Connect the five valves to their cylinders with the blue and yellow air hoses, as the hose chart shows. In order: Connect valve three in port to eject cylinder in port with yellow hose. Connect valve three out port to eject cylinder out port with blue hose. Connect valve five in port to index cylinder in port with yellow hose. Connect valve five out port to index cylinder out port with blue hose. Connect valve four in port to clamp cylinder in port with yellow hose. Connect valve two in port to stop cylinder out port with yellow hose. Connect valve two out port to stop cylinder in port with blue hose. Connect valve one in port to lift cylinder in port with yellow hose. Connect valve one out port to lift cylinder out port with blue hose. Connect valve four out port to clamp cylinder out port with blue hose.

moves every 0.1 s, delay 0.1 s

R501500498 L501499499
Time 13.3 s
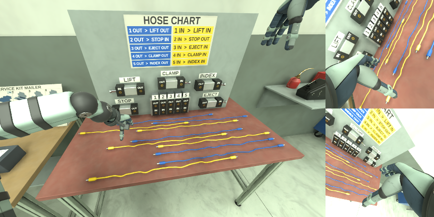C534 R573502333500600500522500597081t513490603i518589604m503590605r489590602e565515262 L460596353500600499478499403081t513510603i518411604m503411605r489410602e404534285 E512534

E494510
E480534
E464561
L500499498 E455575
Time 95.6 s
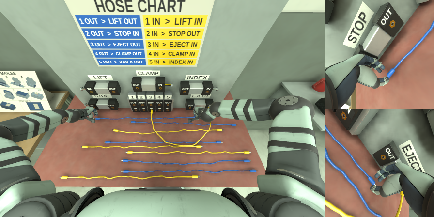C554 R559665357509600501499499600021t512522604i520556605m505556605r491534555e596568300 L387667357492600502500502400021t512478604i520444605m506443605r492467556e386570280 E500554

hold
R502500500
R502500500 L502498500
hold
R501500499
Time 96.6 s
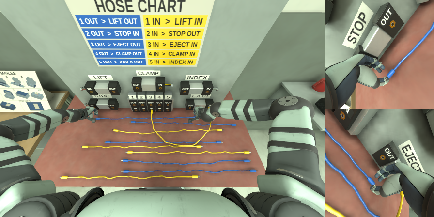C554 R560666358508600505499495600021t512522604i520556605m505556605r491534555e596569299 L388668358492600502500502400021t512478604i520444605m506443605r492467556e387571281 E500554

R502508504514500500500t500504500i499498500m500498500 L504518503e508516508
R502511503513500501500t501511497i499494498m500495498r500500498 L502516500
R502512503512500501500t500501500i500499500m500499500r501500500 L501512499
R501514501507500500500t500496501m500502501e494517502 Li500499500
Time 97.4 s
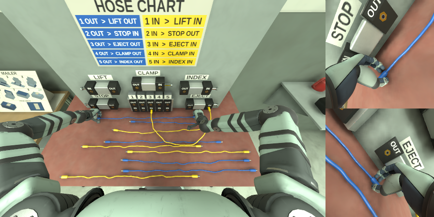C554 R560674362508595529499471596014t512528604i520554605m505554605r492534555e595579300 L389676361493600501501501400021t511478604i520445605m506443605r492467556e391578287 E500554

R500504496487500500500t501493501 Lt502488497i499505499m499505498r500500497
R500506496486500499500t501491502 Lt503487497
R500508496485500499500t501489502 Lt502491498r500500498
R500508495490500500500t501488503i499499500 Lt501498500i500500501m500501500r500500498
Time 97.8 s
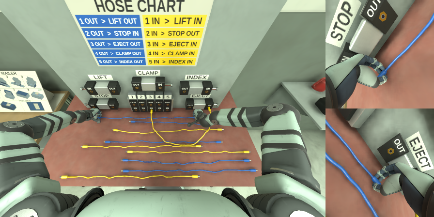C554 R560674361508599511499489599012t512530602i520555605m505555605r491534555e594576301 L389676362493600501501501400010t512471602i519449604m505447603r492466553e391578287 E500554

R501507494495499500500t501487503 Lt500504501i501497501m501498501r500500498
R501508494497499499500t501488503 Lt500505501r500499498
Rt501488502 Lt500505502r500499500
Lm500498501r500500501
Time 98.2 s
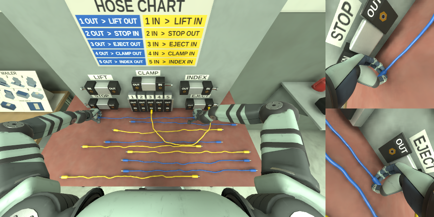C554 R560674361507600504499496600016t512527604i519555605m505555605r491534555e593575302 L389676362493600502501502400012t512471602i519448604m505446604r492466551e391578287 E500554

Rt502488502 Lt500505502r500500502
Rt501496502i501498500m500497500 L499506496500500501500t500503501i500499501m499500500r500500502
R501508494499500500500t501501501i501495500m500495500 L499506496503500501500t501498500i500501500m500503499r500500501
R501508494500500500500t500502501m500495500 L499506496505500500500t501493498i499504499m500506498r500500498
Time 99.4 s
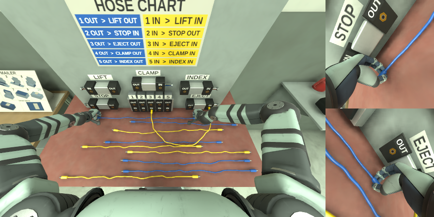C554 R560673358511599503499497600009t513529604i520551605m506551605r491534552e593574300 L389674359489599506500506400009t513470603i520449604m506448604r492465548e389576282 E500554

L502489494t500495499i500504499m499502500
R500496497500500499500r500500498
L501499500500501501500t500494499
Rr500501498 Lt500493498i499504499
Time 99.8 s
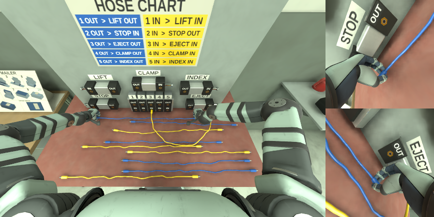C554 R560671358514599504499496600009t513529604i520551605m506550605r491534550e593572301 L389672358487599507500507400010t512471603i520449604m505448605r492464547e388574282 E500554

R501500500 L501499500500500500500
hold
Li499505499m500504499
R499496495500500498500t502518493i498491497m499491496r500501499 L501496495500500502500t501489496i499507498m500505498
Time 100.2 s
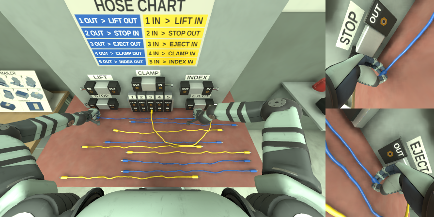C554 R560671357514599504499497600009t513529604i520551605m506550605r491535548e593572301 L389672358486599506500506400010t512470603i520449605m505447605r492464547e388574281 E500554

R497489488500500494500t502520492m499490495 L504489489500500506500t501488496m500506498
R494481480500500490500t502521491i498489496m499489494r500501499e493493504 L507480481500500510500i499507498
R492474473500500487500t502520492m499489495e487491509 L509473474500500513500
R490469468500500484500e472489514 L510468469500500516500t501487495i499508497m500506497
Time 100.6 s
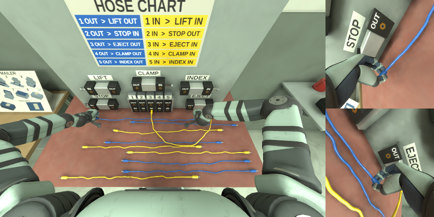C554 R558664349527596503498497600008t512530604i520551605m506550605r491536547e590569303 L391664351473596507499507400009t512470603i520449605m505448605r492464547e384569275 E500554

R489465466500500483500e453480519 L510465467500500518500t502484494i499509496m500507497e490489478
R489462471501500484500e443468517 L510462471500500516500t502482493i498510496m500508496
R493461479501500487500e448463509 L508462479499500511500t502481492i498510496
R496464487500501491500e463463501 L506464487499500507500
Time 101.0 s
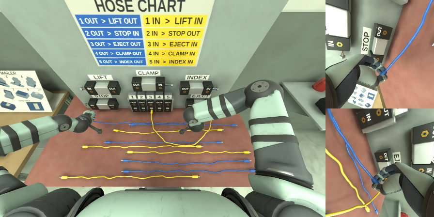C554 R554649339546589504497497600008t512529604i520551605m506550605r491536547e575561309 L394650340454588507497507400008t512470603i520450605m505448605r492464547e380565268 E500554

R499472493500501496500e477468496 L505471494
R501482497e490478495 L504480498500499501500
Re495489497 Lt502484494i499509497m499507497
Lt502488496i499507498m500505498
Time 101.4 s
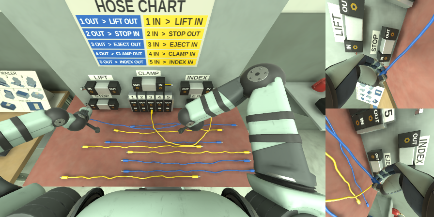C554 R553639336550586504497496600008t512529604i520551605m506550605r491536547e564547308 L396639338450586507497506400008t512470603i520450605m505448605r492464547e379562265 E500554

L500499500
R501499499 L500499499
hold
B496500500
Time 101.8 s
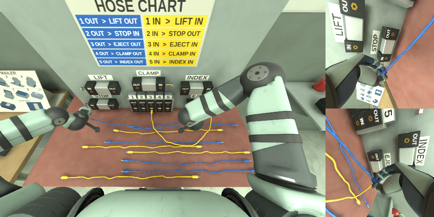C554 R553639336550586504497497600008t512529604i520551605m506550605r491536547e563546308 L396639338450586506498506400009t512470603i520450605m506448605r492464547e380562265 E500554

B485500500
B470500500
B457500500
B449500500
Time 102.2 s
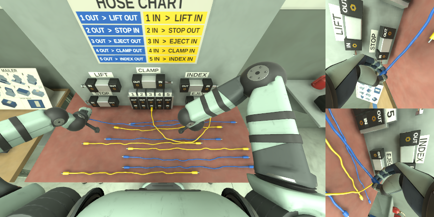C555 R553639335550586504497497600008t512529604i520551605m506550605r491536547e563545307 L396640336450586506498505400009t512470603i520450605m506448605r492464547e379562264 E500554

B446500501
B448500501
Ri499490497 B457500500
B470500500
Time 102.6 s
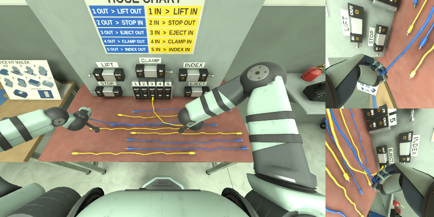C554 R553638337550586505497496600008t512529604i520551605m506550605r491536547e563546312 L396639339450586507498507400009t512470603i520450605m506448605r492464547e379562269 E500554

B486500500
hold
hold
hold
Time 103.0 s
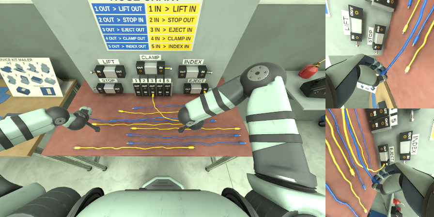C554 R553639337550586504497497600008t512529604i521551606m506550605r491536547e564546308 L396639339450586507498506400009t512470603i520450605m506448605r492464547e380562266 E500554

hold
hold
hold
hold
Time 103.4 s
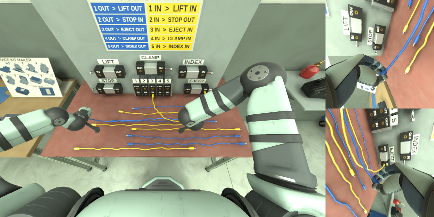C554 R553639336550586504497497600008t512529604i521551606m506550605r491536547e563546308 L396639338450586507498506400009t512470603i520450605m506448605r492464547e379562265 E500554

hold
hold
Rt503521491i498491496m498488494 Lt503487495i499508497m499505499
hold
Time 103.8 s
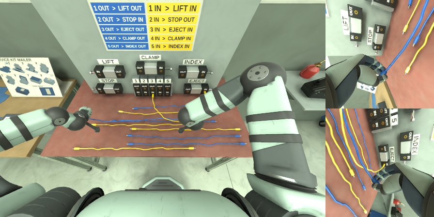C554 R553639336550586504497497600008t512529604i521551606m506550605r491536547e563546307 L396639338450586506498506400009t512470603i520450605m506448605r492464547e379562265 E500554

hold
Rm500489495
hold
Rt502516494i498492497m500492496
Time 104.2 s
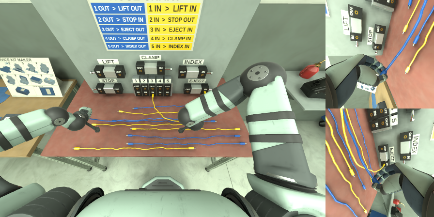C554 R553639336550586504497497600008t513530604i521551605m505550605r491536547e563546308 L396639338450586506498506400008t513470603i520449605m505448605r492464547e379562265 E500554

Rt502514495i499493498
hold
Rt501514495m500493497
hold
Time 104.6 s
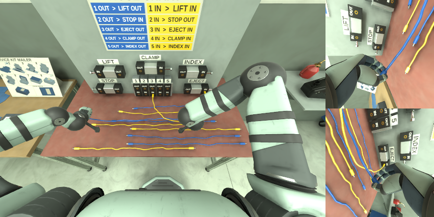C554 R553639336550586504497497600009t513529604i521552605m505550605r491536547e563546308 L396639338450586506498506400008t513470603i520449605m505448605r492464547e379562265 E500554

hold
Lt501488496i498509497
hold
hold
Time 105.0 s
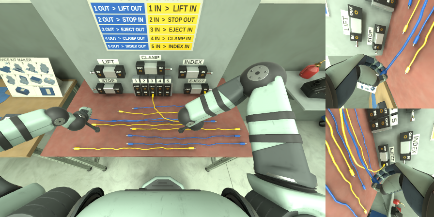C554 R553639336550586504497497600009t513529604i521551605m506550605r491536547e563546308 L396639338450586506498506400008t513470603i520449605m505448605r492464547e379562265 E500554

hold
hold
hold
R500496500500498500500 L512495499500504500500
R500491500500495500500e502487495 L524491500500508500500
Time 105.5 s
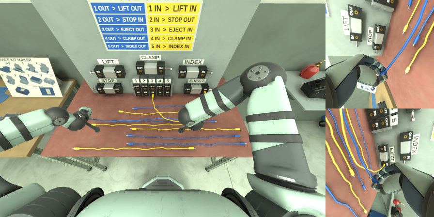C554 R553639336550586504497497600009t513529604i521551605m506550605r491536547e563546308 L396639338450586507497506400009t513470604i520450605m505448605r492464547e379562265 E500554

R500487501500492501500e504479491 L535487501499512500500
R500486501499490501500e506477489 L543484501499515500500
R500484501499490500500e509478488 L547482501499517500500
R499483502500490500500e515483489 L548483502499518500500
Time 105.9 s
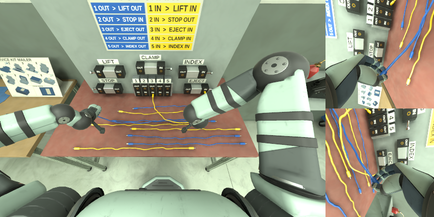C554 R553633338549586510484498599009t513529604i521551605m506550605r491536547e565538304 L412633339452587516477505403009t512470604i520450605m505448605r492464547e382558269 E500554

R499484502500489501500e522486488 L549483502498518500500
R500484502499488501500t500515495e527488486 L549482502498517500500
R501485501499487501500e534492484 L547483501499517500500
R500484502499485501500e540496481 L545484501499518500500
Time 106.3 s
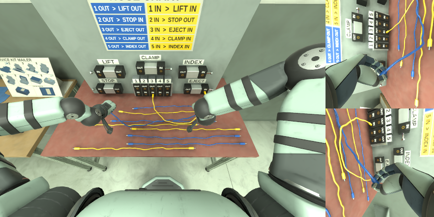C554 R552626339546587518467498595009t513529604i521551605m506550605r491536547e574531298 L434626341458587526452503412009t512470604i520450605m505448605r492464547e388551277 E500554

R499485501499483500500 L540486500499518500500
R500487500499483500500 L534487500499517500500
R500489500499484501500 L529489501499517499500
R500491500499484501500 L525490501499517499500
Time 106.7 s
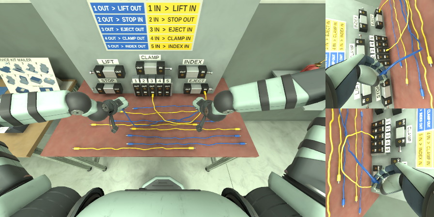C554 R551620341539588528443499582009t513529604i521551605m506550605r491536547e594530287 L452620342468588536428501431009t512470604i520450605m505448605r492464547e392546282 E500554

R500492500499484500500 L521492500499515500500
R500493500499485500500 L518493500499513500500
R500495500500488500500 L514494500499510499500
R500496499500491500500 L509496500499507499500
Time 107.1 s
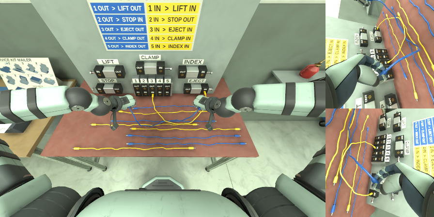C554 R551617341533588535428500569009t513529604i521551605m506550605r491536547e603533281 L459617342475588540416501446009t512470604i520450605m505448605r492464547e393545283 E500554

L504498499500503500500
R500499499
L500499499
hold
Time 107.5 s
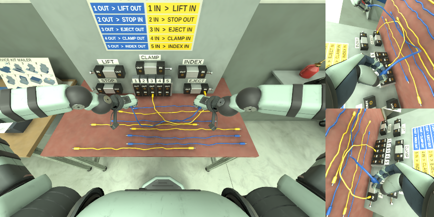C554 R551616341531588536424500565009t513529604i521551605m506550605r491536547e606535279 L461616343477588541414501449009t512470604i520450605m505448605r492464547e393545283 E500554

hold
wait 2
R499500498 L499500498
hold
hold
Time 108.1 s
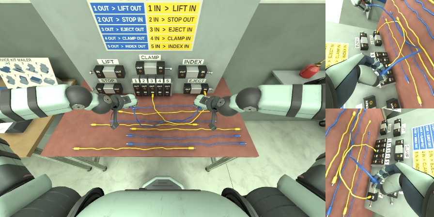C554 R551616341531588536424500565009t512529604i521551605m506550605r491536547e606535279 L461616343477588541414501449009t512470604i520450605m505448605r492464547e393545283 E500554

R500499498
hold
hold
B504500500
B513500500
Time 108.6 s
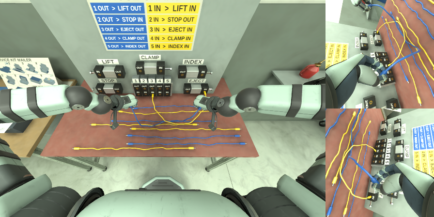C554 R551617341531588536424500565009t512529604i521551605m506550605r491536547e606535279 L461616342477588541414501449009t512470604i520450605m505448605r492464547e393545283 E500554

B525500500
B535500500
B541500500
B541500500
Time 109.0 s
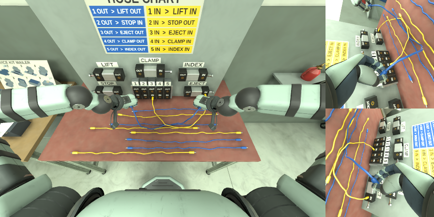C554 R551616342531588536424500565009t512529604i521551605m506550605r491536547e606535283 L461616343477588541414501449009t512470604i520450605m505448605r492464547e393545287 E500554

B536500500
B526500500
B513500500
hold
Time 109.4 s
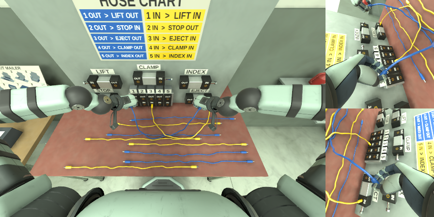C555 R551617340531588536424500565009t512529604i521551605m506550605r491536547e606535276 L461617341477589540414500449009t512470604i520450605m505448605r492464547e393545280 E500554

hold
hold
L500501502
hold
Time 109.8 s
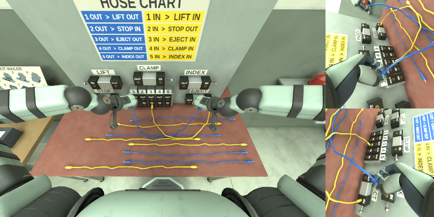C554 R551616341531588537424500565009t512529604i521551605m506550605r491536547e606535280 L461616343477588541414501449009t512470604i520450605m505448605r492464547e393545284 E500554

hold
hold
hold
hold
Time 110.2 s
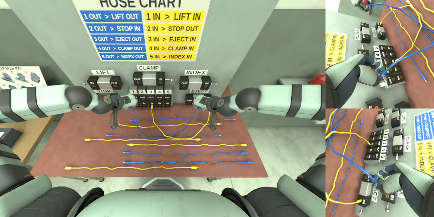C554 R551617341531588536424500565009t512529604i521551605m506550605r491536547e606535278 L461617342477588541414501449009t512470604i520450605m505448605r492464547e393545282 E500554

L500500499
hold
R500501500500499500500 L501501500
R500506500500496500500 L504504499500503500500
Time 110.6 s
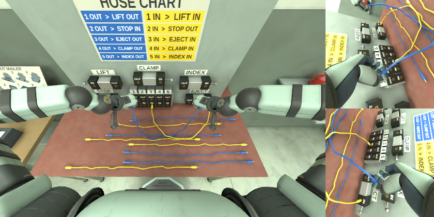C554 R551616341531588536424500565009t512529604i521551605m506550605r491536547e606535279 L461617343477588541414501449009t512470604i520450605m505448605r492464547e393545283 E500554

R500511500499493500500 L508508499500506500500
R501518500499489500500 L513514500499509500500
R501523501499485501500 L516518501499512500500
R501526503499484501500 L518520501499513500500
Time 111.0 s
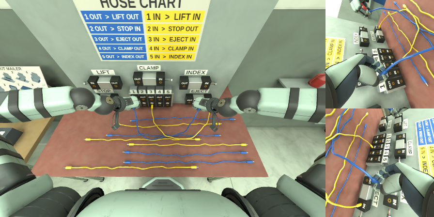C554 R551623342526588539416501554009t512529604i521551605m506550605r491536547e610542279 L466622343481589542409500459009t512470604i520450605m505448605r492464547e395549287 E500554

R500526503499483501500t502517493 L518521501499513500500
R500526502499483501500t503518493m499491496 L517522501499514500500
R500527502499483501500t503520492i498492498m499490496 L517522502499514499500
R500528503499483501500t503521491i498491497m499489495 L518522503499513499500t502486494i498509496m500505498
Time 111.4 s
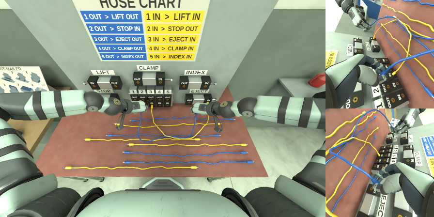C554 R550635344514589543405501530009t512530604i521551605m505551606r491536547e611550281 L474631344490589544402499479009t512470604i520450605m505448606r492464547e399554293 E500554

R500529506498483501500 L518523505498513500500
R500532512495484501500t504521491 L516527511495513500500t503486495
R500533519492487501500m499488494 L513529518492511499500t504487495i499508497m500504498e523520520
R500528527489493501500 L508526526489506499500t504486495m500505498
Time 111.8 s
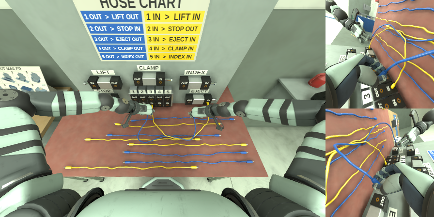C554 R550649348502592539400500506008t511530604i521550605m505551606r491536547e604558291 L481643348499592539400499498008t511470603i519451604m505448606r492464547e408560301 E500554

R499520531488498500500 L502519531488501500500t504483494i498509497m500506498
R499509526491500500500 L500509527491500500500t504481493i498511496m500507497
R499501519494500500500 L500502518494500499500t505481492m500508496
R500498509 L500498508
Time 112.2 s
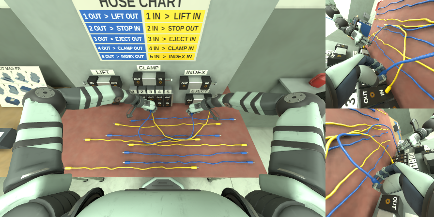C555 R550657358500597526400500501008t511530604i521550605m505551606r491536547e595563298 L483650358500597525400500502008t511469603i519450605m506448606r492464547e417564305 E500554

Li498512495m499508497
L499499499500499501500t504485494i498511496m499506498
L499499499t504488496i498509497m499505499
Lm500505498
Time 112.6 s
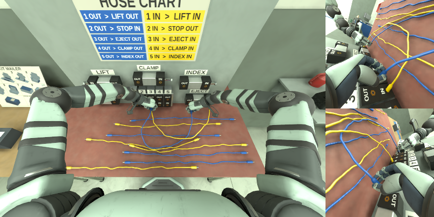C554 R550656362500597523400500501008t511530604i521551605m505551606r491536547e593564301 L483650361500597523400500502008t511469603i519450605m506448605r492464547e420565307 E500554

hold
hold
hold
hold
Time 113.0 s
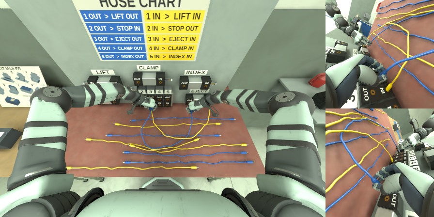C554 R550657361500597523400500501008t511530604i521551605m505551606r491536547e593564300 L483650361500597523400500501009t512470604i519450605m506448605r492464547e420564307 E500554

R499499499
hold
hold
hold
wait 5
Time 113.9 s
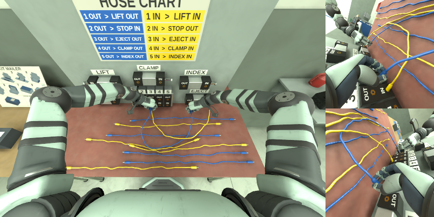C554 R550656362500597523400500501008t511530604i521551605m505551606r491536547e593564301 L483650361500597523400500501009t512470604i519450605m506448605r492464547e420564307 E500554

hold
Rt505521491i498490496m500489495
hold
hold
hold
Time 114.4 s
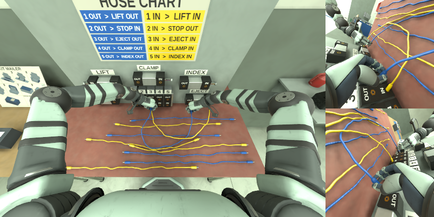C554 R550656362500597523400500501008t512530604i521550605m506551606r491536547e593564301 L483650361500597523400500501009t512470604i519450605m506448605r492464547e420564307 E500554

hold
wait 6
R500499506 L498500506498499500500
R500500515 L497501514497498500500
R500501519500501500500 L497501518497497500500
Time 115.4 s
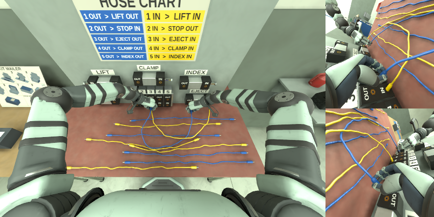C554 R550656364500597523400500501008t512530604i521551605m506551606r491536547e591566302 L483650363500598521400500500009t512470604i519450605m506448605r492464547e422565309 E500554

R501501519 L497501519497497500500t504486495i500508497m499504499
R501500516 L497500516498498500500
R500499512 L499499511t504484494i499509496m499505498
R499499507 L501499506t503487495m499504498
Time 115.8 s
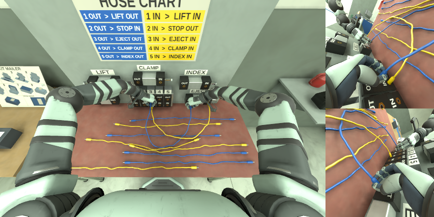C555 R551657371500597523400500502008t513530604i521551605m506551606r491536547e586570304 L482651370499598517400499497009t513470604i520450605m506448606r492464547e427567309 E500554

R498500502 L501500502
hold
Lm500504499
hold
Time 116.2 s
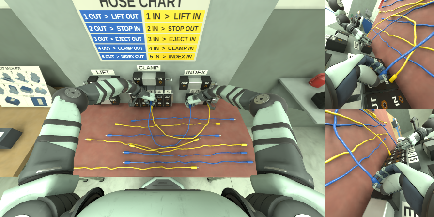C554 R550657374500597523400500502008t513530604i521551605m506551606r491536547e584571305 L482651372499598517400499497009t513470604i520450605m505448605r492464547e429568310 E500554

hold
R499499499501499500500 L500500500500502500500
R499500500 L500500501500505499500
R499501501501499500500 L501501501
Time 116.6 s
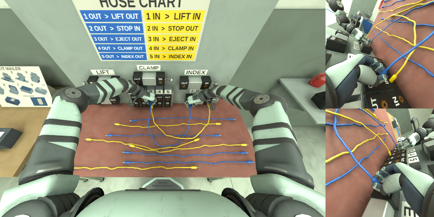C554 R550657374500597524400500502008t513530604i521551605m506551606r491536547e584572305 L482651373499598518400499498009t513470604i520450605m505448606r492464547e430569311 E500554

R498501501 L501501500
R499500500 L500500500
R500499500 L499499501500500501500
R500498500
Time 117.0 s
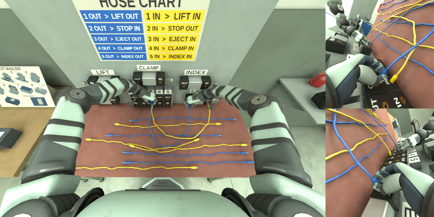C554 R550658375500597525400500501008t513530604i521551605m506551606r491536547e583573306 L483652374500598517400500502009t513470604i520450605m505448606r492464547e432570311 E500554

hold
Lt501487495
hold
Rt505524489i497489496m498486493 Lt501485494i498510496m500505498
